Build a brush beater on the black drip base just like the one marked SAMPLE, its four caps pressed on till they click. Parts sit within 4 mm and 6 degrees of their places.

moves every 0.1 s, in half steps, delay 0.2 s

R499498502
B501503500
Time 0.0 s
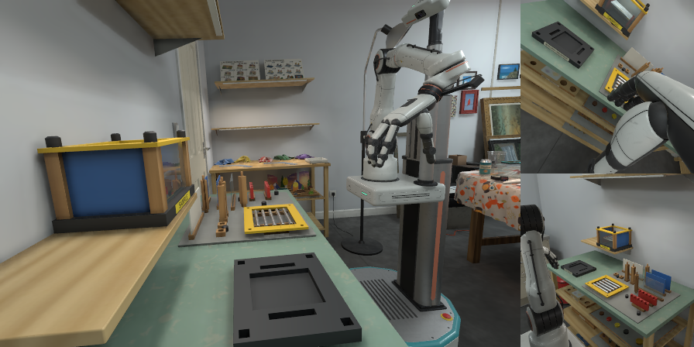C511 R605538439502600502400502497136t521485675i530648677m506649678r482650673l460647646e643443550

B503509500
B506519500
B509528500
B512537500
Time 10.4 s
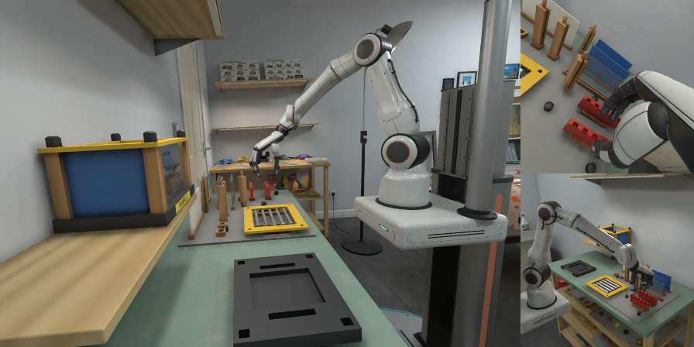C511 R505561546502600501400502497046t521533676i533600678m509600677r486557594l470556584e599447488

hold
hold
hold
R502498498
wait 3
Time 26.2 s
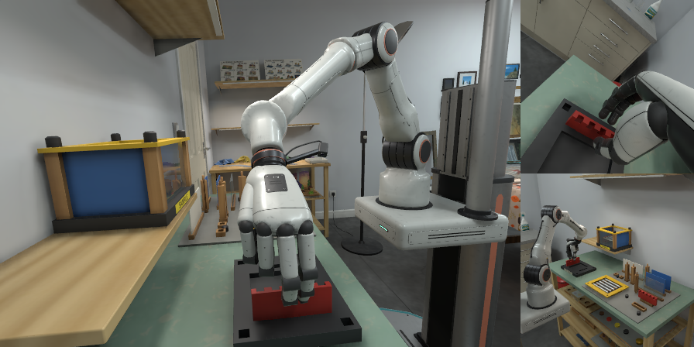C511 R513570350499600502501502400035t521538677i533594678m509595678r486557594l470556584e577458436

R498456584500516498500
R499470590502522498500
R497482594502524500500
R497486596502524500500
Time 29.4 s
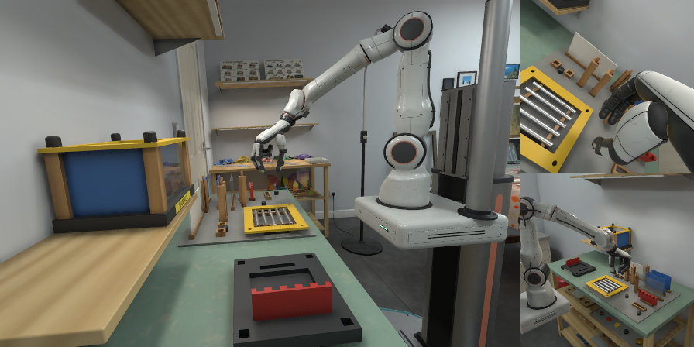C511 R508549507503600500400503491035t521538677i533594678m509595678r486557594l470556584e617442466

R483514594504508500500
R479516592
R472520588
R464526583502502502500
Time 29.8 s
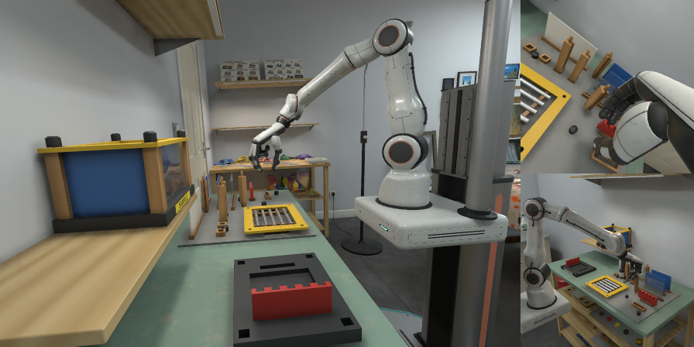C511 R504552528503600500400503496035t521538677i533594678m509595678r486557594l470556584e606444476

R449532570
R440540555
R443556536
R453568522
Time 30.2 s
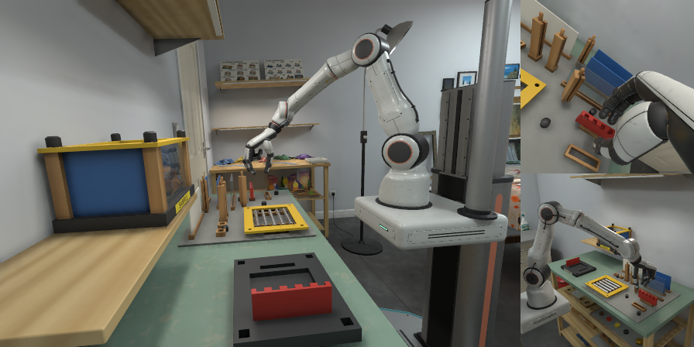C511 R494559543503600500400503497035t521538677i533594678m509595678r486557594l470556584e594450490

R472570506
R488564499
R498550496
R500534496
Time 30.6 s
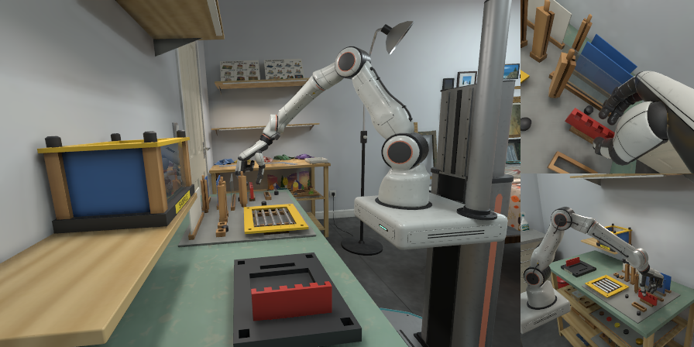C511 R487574546503600500400503497035t521538677i533594678m509595678r486557594l470556584e585456497

R502516496
R502504498
hold
R502498498500500500500
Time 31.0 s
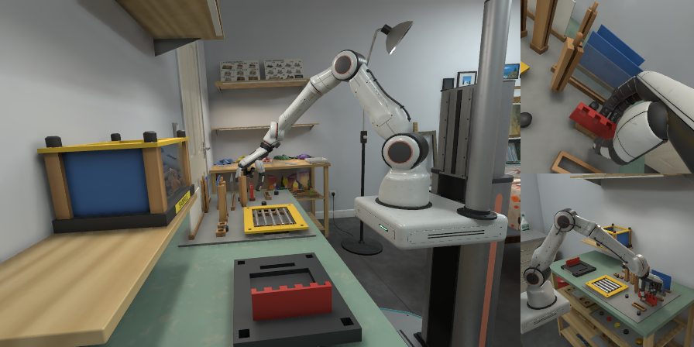C511 R487579546502600501400502497035t521538677i533594678m509595678r486557594l470556584e583457498

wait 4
R502498498
R502498496
hold
hold
hold
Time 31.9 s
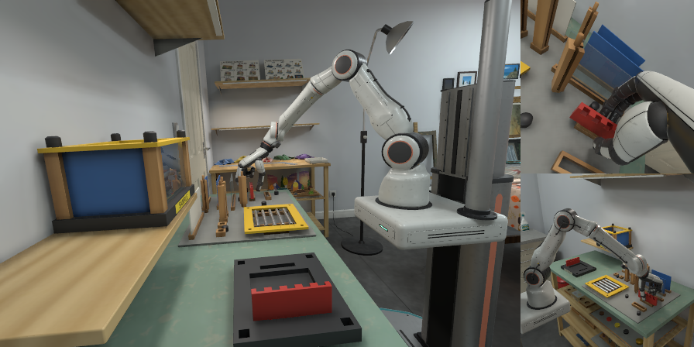C511 R487579546503600501400503497035t521538677i533594678m509595678r486557594l470556584e584457498

Rt500506500i500496500m500495500
hold
Rt500505500i500496500m500495500
Rt500505500i500496500m500495500
Rt500504500m500495500
Rt500505500i500496500m500495500
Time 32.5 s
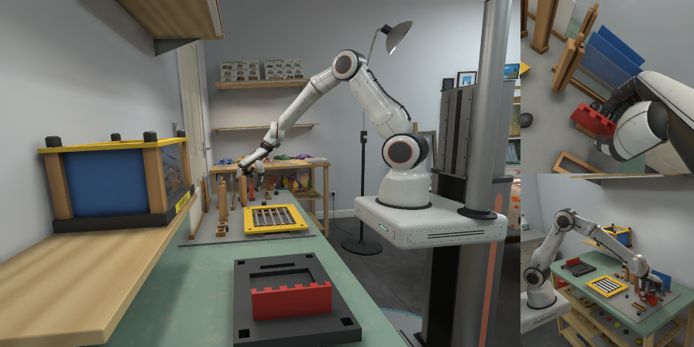C511 R487579546503600501400503497024t521544677i533590678m509589678r486557594l470556584e584457498

Rt500505500i500496500m500495500
Rt500505500i500496500m500495500
Rt500505500i500496500m500499500
Rt500500499i500496500
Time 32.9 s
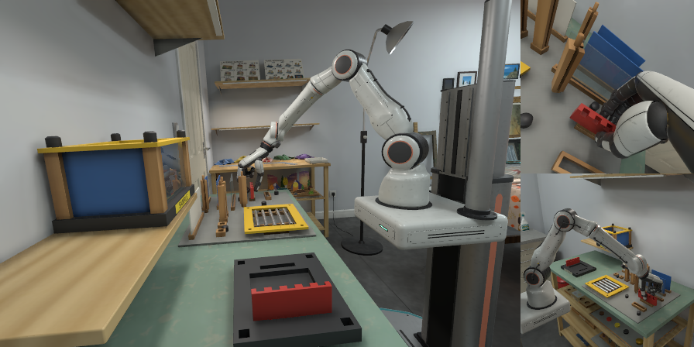C511 R487579546503600501400503497012t521550677i533585678m509583678r486557594l470556584e584457498

Rt500505498i500499499m500496498
Rt501515495i499495498m500491496r500500497l501500498
Rt502525492i498491497m499487495r500500496l501501496
Rt503527490i498489496m499486494r500500496
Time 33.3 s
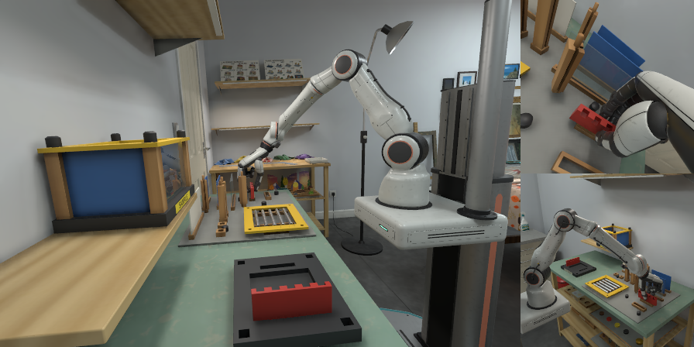C511 R487579546502600501400503497011t521551677i533583678m509583678r486557594l470556584e584457498

R502498498i498488496r500500496l501501496
R502490498t503525491m499485493r500500496l501501497
R502474498r500501496l500501497
R508454499r500501496l500500497
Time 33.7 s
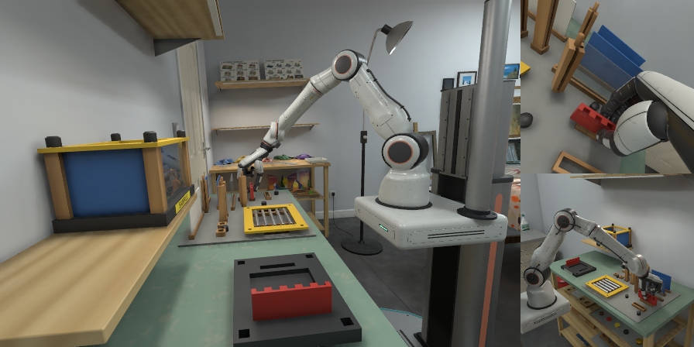C511 R487579546502600501400503497008t521553676i533583678m509583679r486557589l470557580e584457498

R518438501r500501496l500501497
R538436497
R562446491r500501497l500501497
R572458477
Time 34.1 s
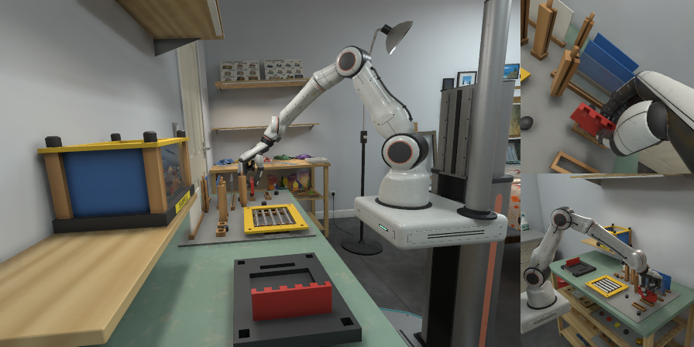C511 R488570546502600501400502497008t522553676i533583678m508582678r486558584l470558575e587454495

R567468453500502498500r499502498l500501498
R549478432
R532488415500502498500
R521492408498504498500
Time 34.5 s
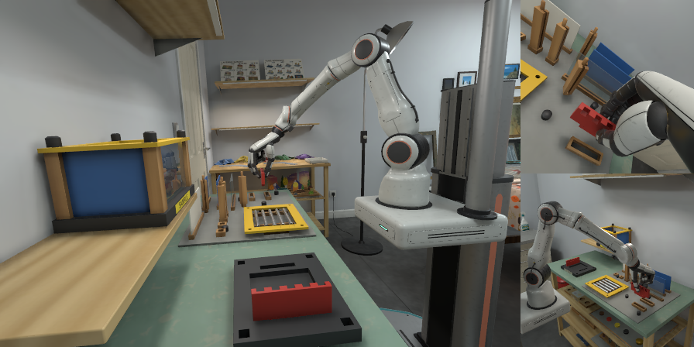C511 R502561541502600502400502498008t522553676i533583678m508582678r486559581l469559573e599447486

R517492404498504498500
R513492407500504498500
R509496405498506498500
R507498405498508498500
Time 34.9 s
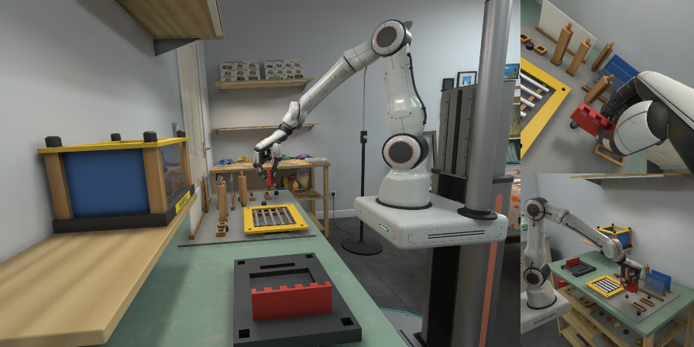C511 R507559519502600502400502501008t522553676i533583678m508582678r486560580l469560572e613443470

R507498407498510500500
R504496413498512500500
R500498426498514500500t502525491r500501499
R497500436498516500500
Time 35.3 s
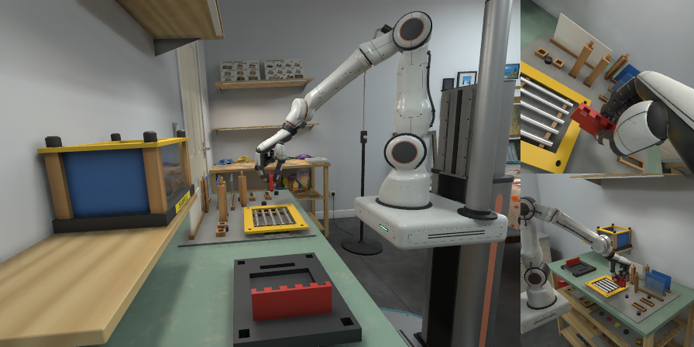C511 R508558499503600502400502509008t522553676i533583678m508582678r486560580l469560572e623442462

R498500442498516500500
R496498448498514500500
R496498452498514500500
R496498452498516500500
